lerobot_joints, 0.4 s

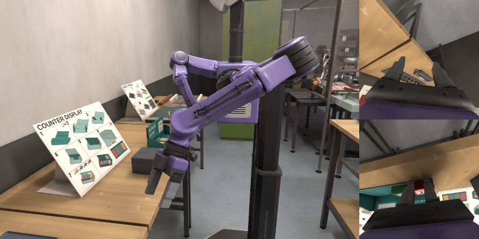R joints 111 -9 46 124 28 86 -54, 360 -9 904, 63 -7 -78, 10 100 -1, 26. L joints 55 133 95 130 55 47 -133, 281 594 993, 33 33 -89, -70 71 0, 70. Torso joints 827. Base. Camera 117 1158 1374, 16 -95 -27, -99 -16 -3
{"right_j1.pos": 110.7, "right_j2.pos": -9.0, "right_j3.pos": 46.5, "right_j4.pos": 124.4, "right_j5.pos": 28.4, "right_j6.pos": 86.0, "right_j7.pos": -54.3, "right_grip.pos": 28, "left_j1.pos": 54.6, "left_j2.pos": 133.3, "left_j3.pos": 95.5, "left_j4.pos": 129.9, "left_j5.pos": 55.4, "left_j6.pos": 47.4, "left_j7.pos": -133.4, "left_grip.pos": 75, "t1.pos": 827.5, "forward.pos": 0.0, "left.pos": 0.0, "turn_left.pos": 0.0}

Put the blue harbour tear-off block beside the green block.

{"right_j1.pos": 110.8, "right_j2.pos": -8.1, "right_j3.pos": 46.0, "right_j4.pos": 123.5, "right_j5.pos": 28.6, "right_j6.pos": 84.7, "right_j7.pos": -55.1, "right_grip.pos": 28, "left_j1.pos": 54.6, "left_j2.pos": 133.3, "left_j3.pos": 95.5, "left_j4.pos": 129.9, "left_j5.pos": 55.4, "left_j6.pos": 47.4, "left_j7.pos": -133.4, "left_grip.pos": 75, "t1.pos": 827.5, "forward.pos": 0.0, "left.pos": 0.0, "turn_left.pos": 0.0}
